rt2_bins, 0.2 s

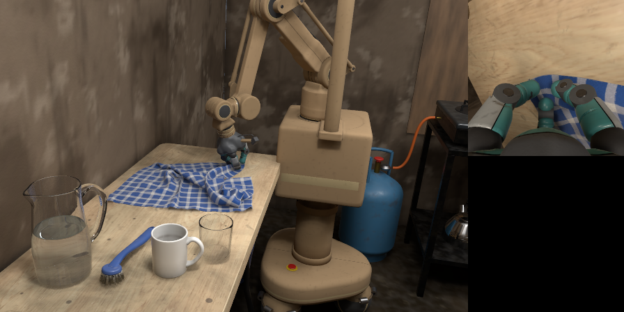R 292 279 23, -26 -27 -93, 65 67 -37, 18, tips 0 -20 120, 17 10 120, -17 10 120. Camera -14 1713 592, 20 -91 -35, -97 -23 4

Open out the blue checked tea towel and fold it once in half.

0 128 128 131 128 128 128 234 128 132 128 124 126 129 132 126 129
